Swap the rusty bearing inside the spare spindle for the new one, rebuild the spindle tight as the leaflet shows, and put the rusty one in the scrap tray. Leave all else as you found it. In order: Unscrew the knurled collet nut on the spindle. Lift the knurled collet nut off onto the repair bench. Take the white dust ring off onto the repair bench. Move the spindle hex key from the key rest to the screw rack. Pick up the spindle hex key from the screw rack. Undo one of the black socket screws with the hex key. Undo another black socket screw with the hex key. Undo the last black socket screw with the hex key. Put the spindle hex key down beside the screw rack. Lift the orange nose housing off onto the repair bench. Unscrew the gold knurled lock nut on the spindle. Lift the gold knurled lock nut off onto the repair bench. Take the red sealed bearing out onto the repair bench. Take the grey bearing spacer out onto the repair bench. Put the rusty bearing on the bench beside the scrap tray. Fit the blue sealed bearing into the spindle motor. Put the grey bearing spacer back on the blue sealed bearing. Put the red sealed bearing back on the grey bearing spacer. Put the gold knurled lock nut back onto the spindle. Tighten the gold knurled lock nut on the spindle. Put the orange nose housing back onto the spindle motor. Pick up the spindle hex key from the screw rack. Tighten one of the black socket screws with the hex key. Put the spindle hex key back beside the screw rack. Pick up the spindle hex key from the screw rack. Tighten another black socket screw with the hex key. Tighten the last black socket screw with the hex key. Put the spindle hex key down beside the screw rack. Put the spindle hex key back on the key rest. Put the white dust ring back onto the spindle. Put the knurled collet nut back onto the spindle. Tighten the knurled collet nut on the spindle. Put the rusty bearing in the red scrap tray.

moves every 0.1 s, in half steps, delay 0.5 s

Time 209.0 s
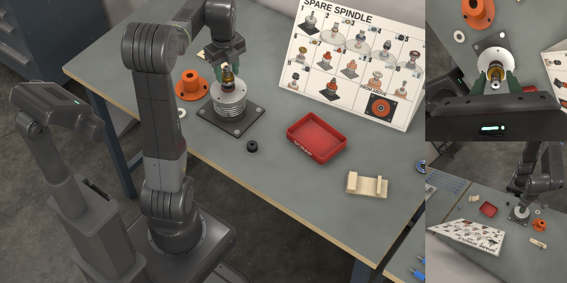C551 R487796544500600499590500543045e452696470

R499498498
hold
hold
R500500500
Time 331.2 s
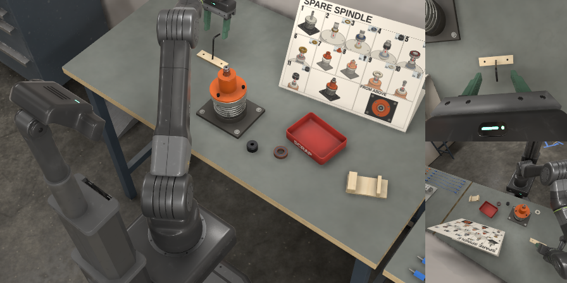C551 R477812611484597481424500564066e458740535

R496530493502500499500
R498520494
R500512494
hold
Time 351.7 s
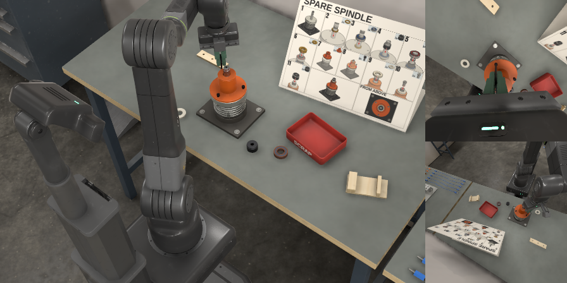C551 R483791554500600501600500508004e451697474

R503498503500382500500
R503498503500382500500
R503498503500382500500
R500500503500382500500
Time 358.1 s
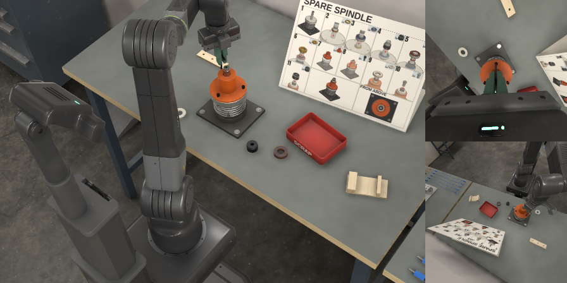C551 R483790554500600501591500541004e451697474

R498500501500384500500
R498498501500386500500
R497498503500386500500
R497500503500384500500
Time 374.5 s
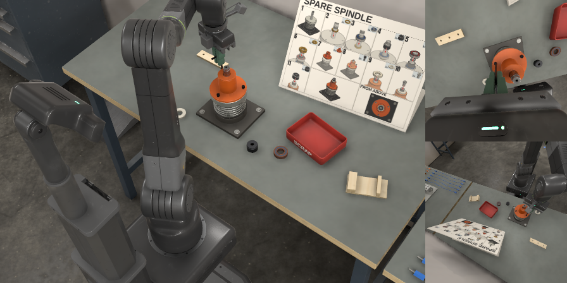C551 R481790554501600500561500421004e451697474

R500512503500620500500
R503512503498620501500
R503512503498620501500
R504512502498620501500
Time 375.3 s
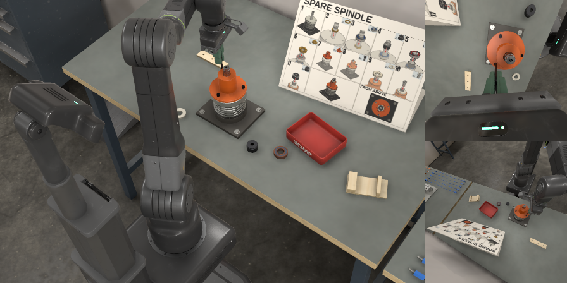C551 R482790556501600500447501415004e451697476

R505512496498620501500
R503512495501622502500
R502512493501622502500
R502512493500620500500
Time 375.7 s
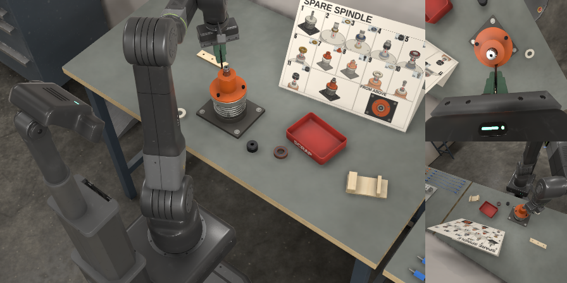C551 R483790556500600500401500487004e451698476

R500514494498620501500
R500514494500620500500
R498514494500620500500
R498514494500620500500
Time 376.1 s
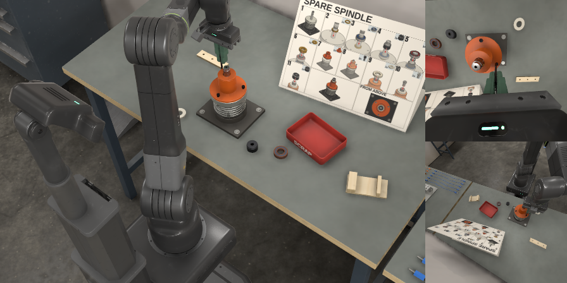C551 R484790556500600500427500568004e452698476

R496514495500620500500
R496514495500620500500
R495514497500622500500
R495514497500614500500
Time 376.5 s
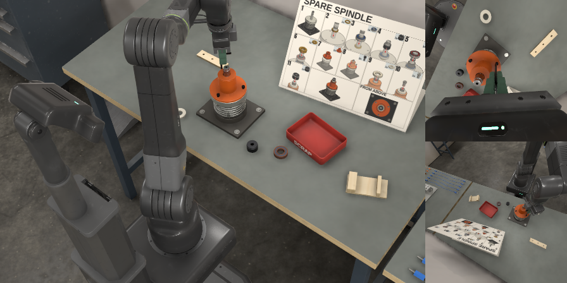C551 R484790555500600500506500600004e452697475

R496514498498572501500
hold
hold
R499514498500502500500
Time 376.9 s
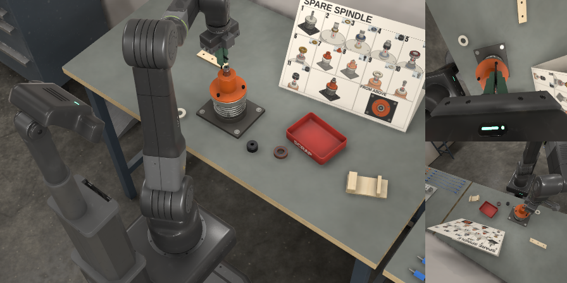C551 R483790554500600501581499559004e451697474

hold
hold
R502490499
R502472499498492501500
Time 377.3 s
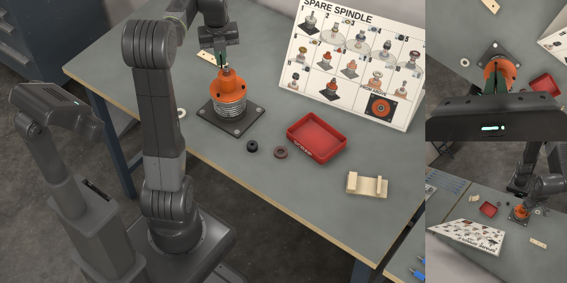C551 R483791554500600501600500509004e451697474

R502472499498450501500
R503486500500408500500
R506498500500386500500
R506500500500382500500
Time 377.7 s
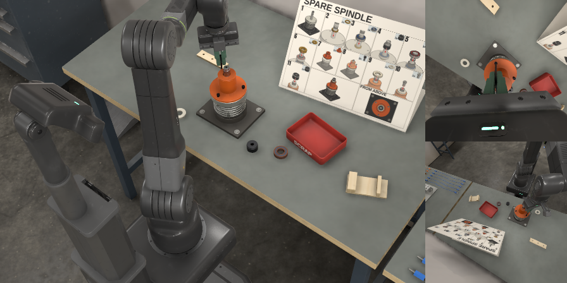C551 R483791554501600501600499508004e451697473

R504500502500382500500
R501498504500382500500
R501498504500382500500
R500500503500382500500
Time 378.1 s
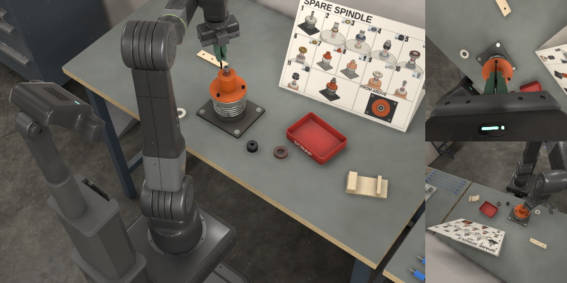C551 R483786554500600500591500542004e451697472

R500500503498382501500
R498498504498382501500
R497498503500382500500
R496500501500380500500
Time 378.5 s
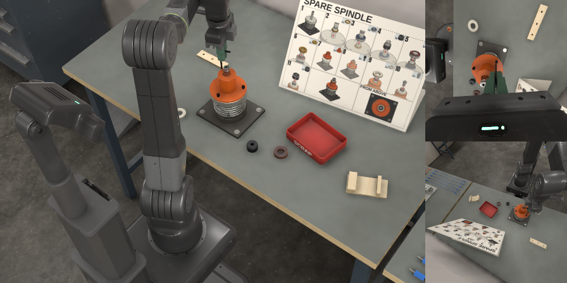C551 R484786554500600500536500593004e451697473

R494500500500380500500
R494500500500382500500
R495498497500382500500
R495498497500382500500
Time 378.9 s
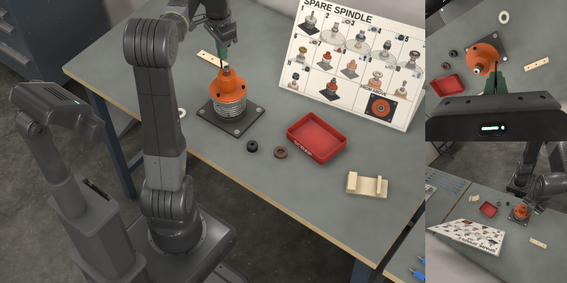C551 R484786556499600499442500581004e452697475

R495500497500382500500
R496500495500382500500
R498498494500382500500
R498498494500380500500
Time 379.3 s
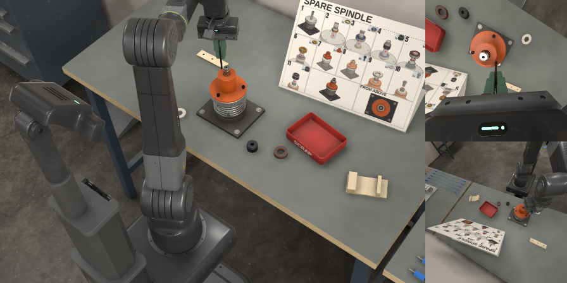C551 R483786556500600499400500506004e451697475

R498498494500380500500
R499498493500382500500
R501500492500382500500
R502500493500390500500
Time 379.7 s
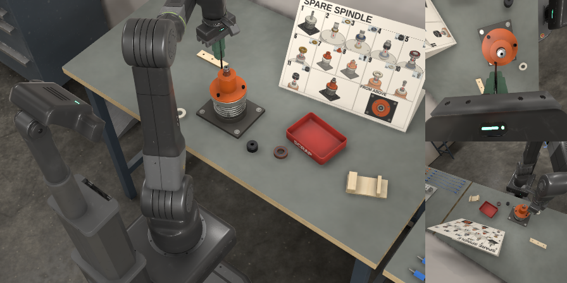C551 R482787556501600499432500427004e451697475

R502500496501430502500
hold
R500498497500496500500
hold
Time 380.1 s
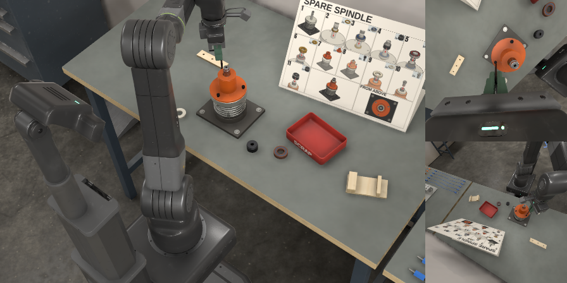C551 R481786555501600500513499401004e450697473

R499502498
R499514498
R497526497
R497520497
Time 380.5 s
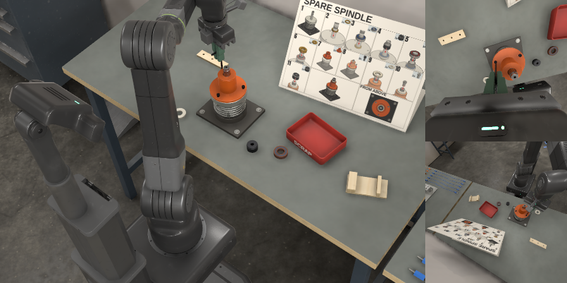C551 R482787554500600500561500421004e450697473

hold
R500498497
hold
R500500497
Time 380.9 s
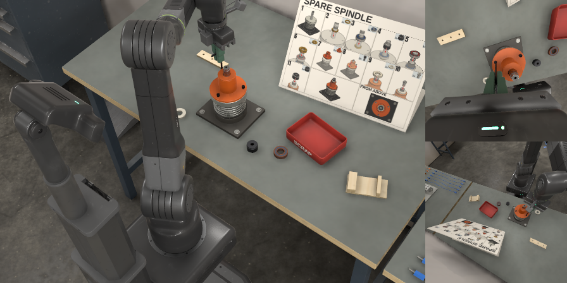C551 R481789554501600500562500421004e450697473

R500506497
R500510500499506498500
R498510501499548498500
R498510504500594500500
R500510506501616502500
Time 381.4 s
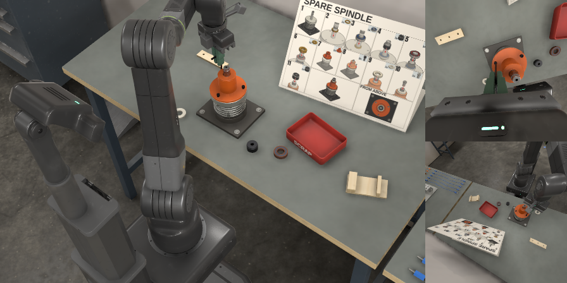C551 R481790554501600500562500421004e451697474

R500510506500618503500
R501512504498620501500
R501512504498620501500
R504512505500620500500
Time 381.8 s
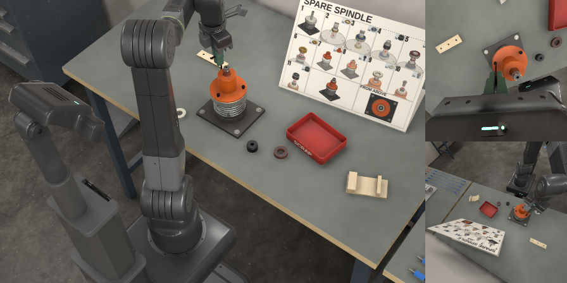C551 R481791554502600500541499409004e450697474

R505512503501620502500
R505512503501620502500
R506512500501620502500
R507512499501622502500
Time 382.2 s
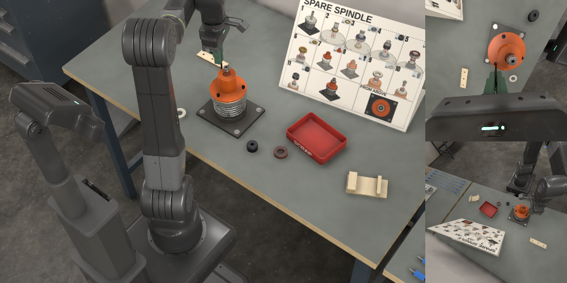C551 R481791556501600499467500406004e451697476

R507510496498622501500
R506510495498620501500
R506504495498620501500
R506504492500620500500
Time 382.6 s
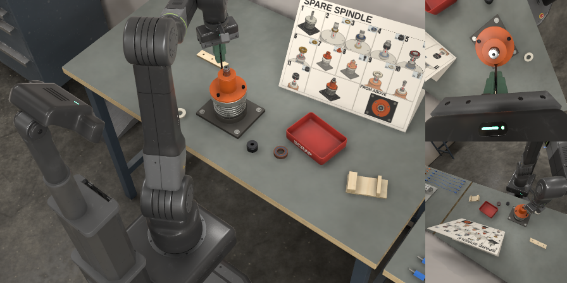C551 R482791557500600500403500476004e451698477

R504504492500620500500
R502504490500622500500
R502504490500622500500
R499506490500624500500
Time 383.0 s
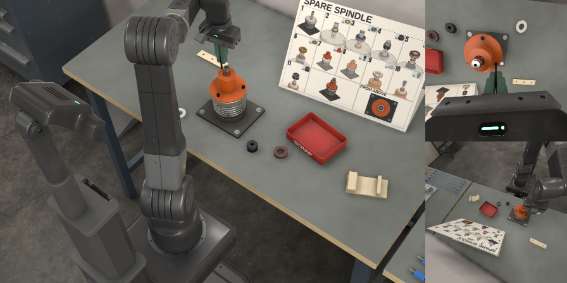C551 R483791557499600500414499551004e452698477

R498506488500624500500
R498506488500626500500
R497506487503626500500
R496506485503626500500
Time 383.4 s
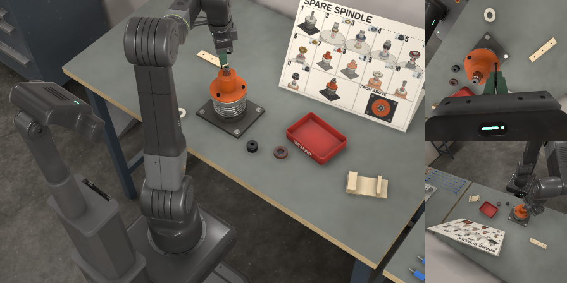C551 R484791555499600501494499600005e452698476

R496504480500616500500
R502504477500576500500
R499500490
hold
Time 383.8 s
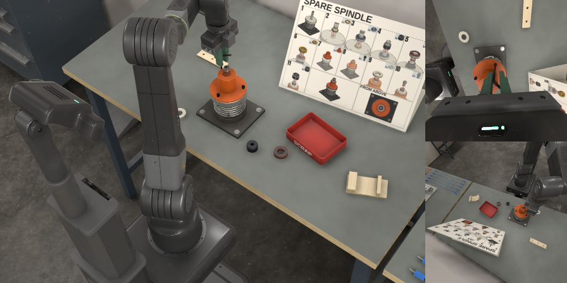C551 R483791555500600500573500568015e451697475

hold
R499492493
R500486494497494500500
R503484495497452500500
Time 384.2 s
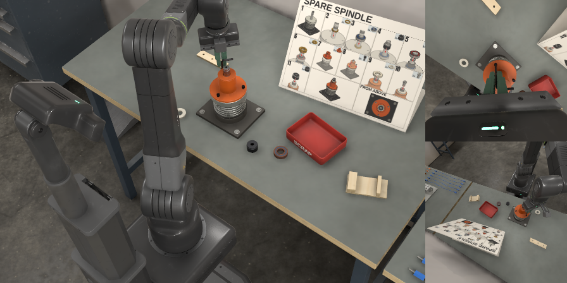C551 R483792554501600501599499512005e451697474

R505486496500408500500
R506486495500386500500
R506486498499380498500
R508488501499378498500
R507488502500380500500
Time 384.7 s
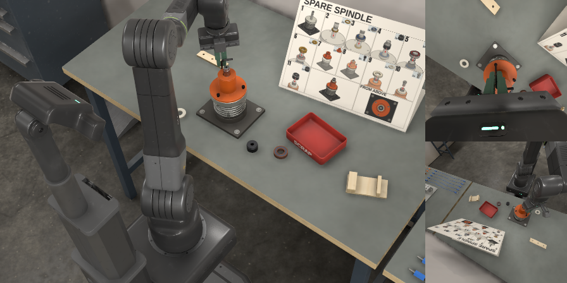C551 R483792554501600501599499511004e451697474

R504490502500380500500
R500498503499386498500
R500500503499430498500
hold
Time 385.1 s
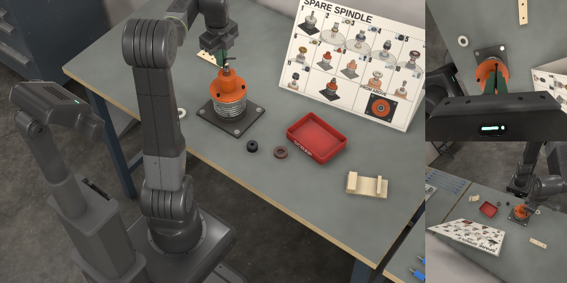C551 R483792554500600501565499576004e451697474

hold
R500498497500500500500
hold
hold
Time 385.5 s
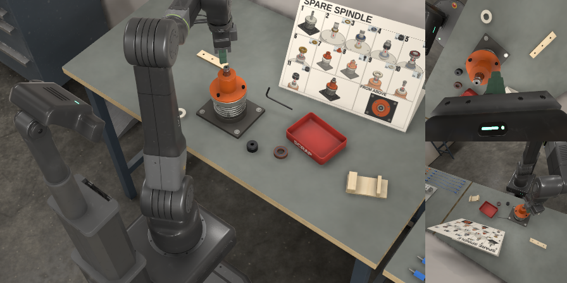C551 R484790555499600501483499599000e452697475

hold
hold
R498498501500500500530
R498488513
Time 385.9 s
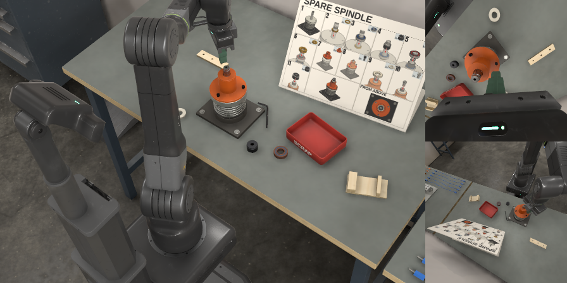C551 R484790555499600500473500596000e452698476

R497476524500498500500
R506474526500490500500
R521478522500482500500
R546486514500466500500
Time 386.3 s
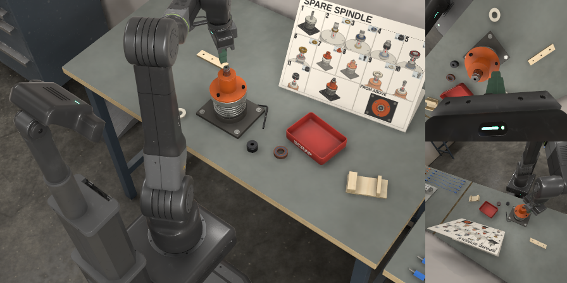C551 R484790555500600500473500596000e452698476

R569492510500452500500
R582498504500442500500
R584502500502442499500
R567502496502456499500
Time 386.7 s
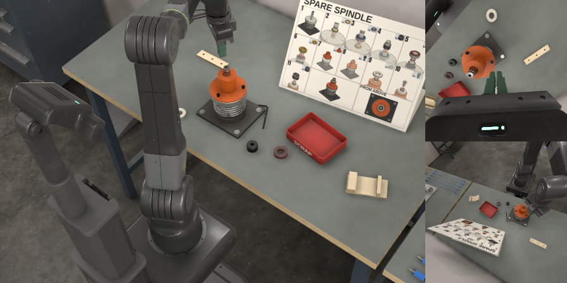C551 R484786560500600500470500595015e452698478

R546502495500472500500
R523500496
hold
hold
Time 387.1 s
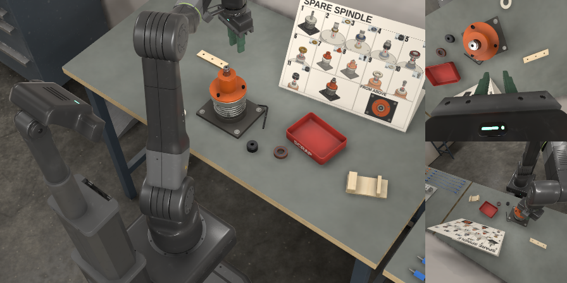C551 R495785563499600500445500584030e457701484

hold
hold
hold
hold
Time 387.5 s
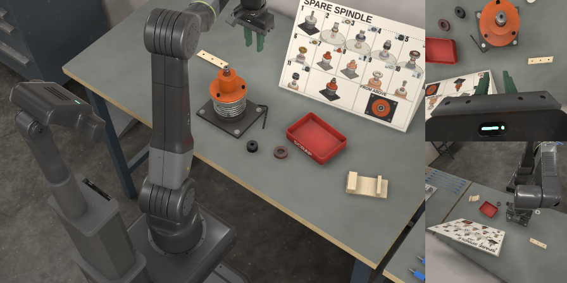C551 R508785562499600500424499564030e461702487

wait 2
R510518478500494500500
R522540455500486500500
R533562433502476499500
R538576421502468499500
R538588415500464500500
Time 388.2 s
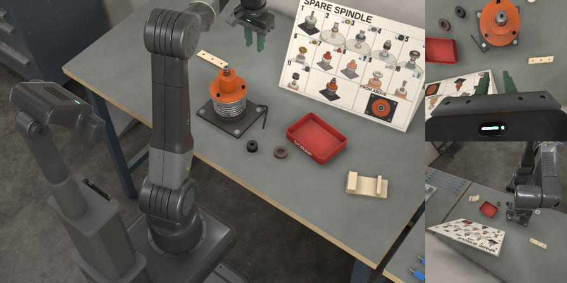C551 R508785562500600500424500565030e461702487

R532592420500462500500
R520588434502466499500
R507580450500474497500
R494568468499482498500
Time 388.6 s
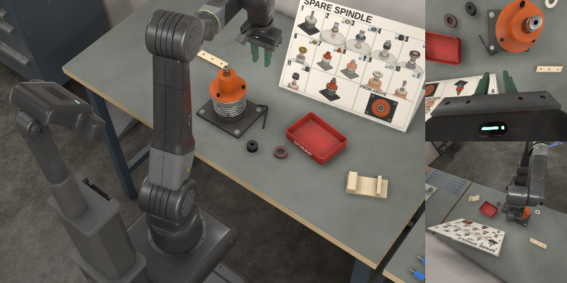C551 R513796552500600500416500554030e463701484

R484558484500486500500
R481542496
R482528500
R487514500
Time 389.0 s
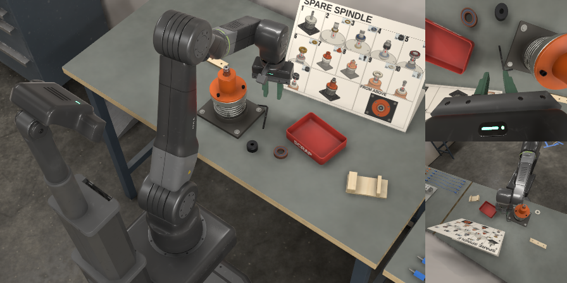C551 R519813538499600501406499533030e467702482

hold
hold
hold
R499516498500498500500
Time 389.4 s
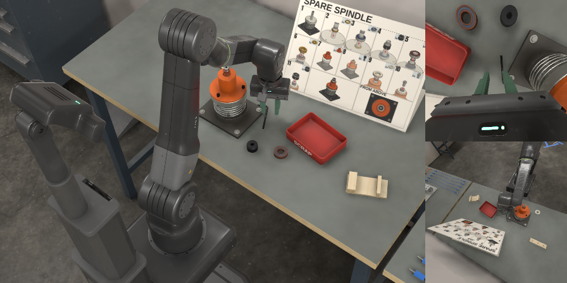C551 R517826534500600501403500523030e470704486

R499534498499496498500
R500536500
R499528498
R500520497
R500514497
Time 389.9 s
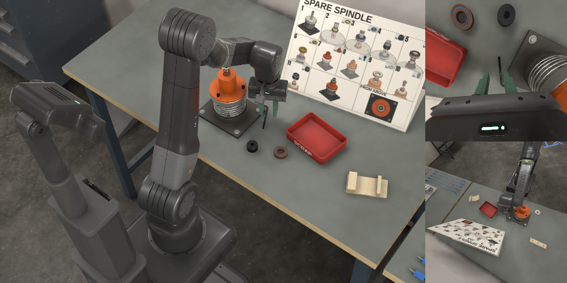C551 R516828534500600501403500523030e469704487

hold
R499500498
hold
hold
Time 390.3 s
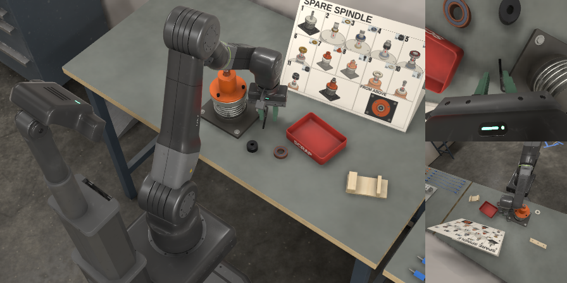C551 R516835534500600500402500521030e472707492

R499498498500500500470
hold
hold
hold
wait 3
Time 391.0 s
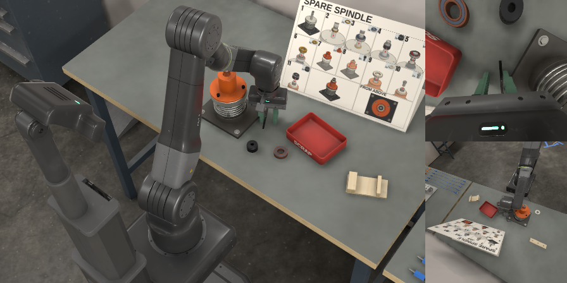C551 R516837534500600500402500521030e473707493

hold
hold
hold
R502492499
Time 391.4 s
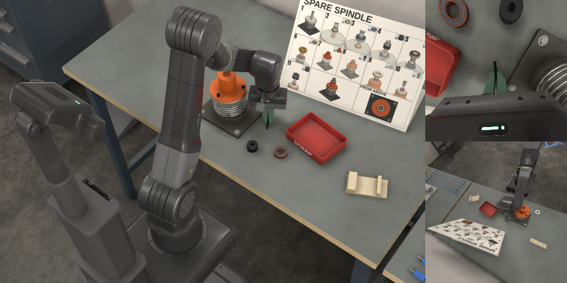C551 R516837534500600500402500521005e472707493

R506480498
R510468497
R512466495
R507474496
R503486497
hold
R499500498
hold
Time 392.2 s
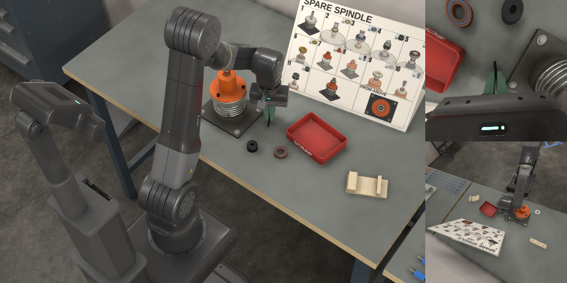C551 R517833534500600500402500521005e472706491

hold
R497470500500496500500
R496436501500490500500
R487404506498482501500
